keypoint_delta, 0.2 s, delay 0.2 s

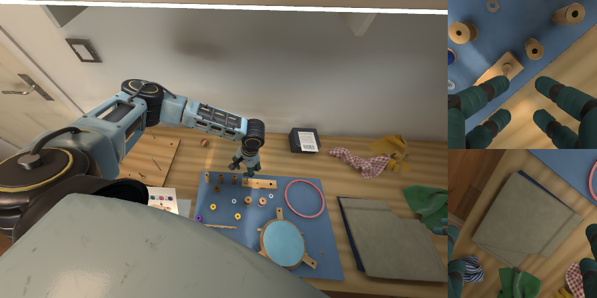R 541 428 5, 0 100 0, -52 0 85, 112, tips 19 -66 131, 19 66 131, -19 66 131, -19 -66 131. L 84 616 304, -1 100 0, -66 0 75, 22, tips 18 19 131, 19 -19 131, -19 -19 131, -19 19 131. Base. Head 29 57. Camera 750, 0 84 54, 100 0 0

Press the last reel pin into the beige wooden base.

R500500500500500500500500500i500500500r500500500 L531530496499500503505500497t500500500i500500500m500500500r500500500 B500500500 E500499
